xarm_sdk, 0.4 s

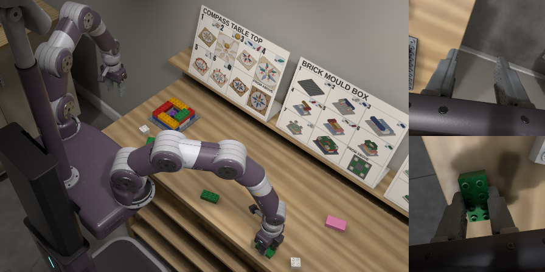R 312 -545 23, 0 1 -100, 100 0 0, 30. L 394 320 132, 0 0 -100, -19 98 0, 48. Base. Camera -408 -893 1448, 49 44 -75, 68 -73 2
right.set_servo_cartesian([311.9, -545.2, 22.7, -180.0, -0.4, 89.8])
right.set_gripper_position(276)
left.set_servo_cartesian([393.9, 320.1, 131.8, -179.9, -0.3, -168.9])
left.set_gripper_position(439)
base.move(0.0, 0.0, 0.0)

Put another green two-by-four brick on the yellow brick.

right.set_servo_cartesian([311.5, -544.1, 62.9, -180.0, -0.4, 89.8])
right.set_gripper_position(187)
left.set_servo_cartesian([393.9, 320.2, 131.8, -179.9, -0.3, -168.9])
base.move(0.0, -0.1, 0.0)
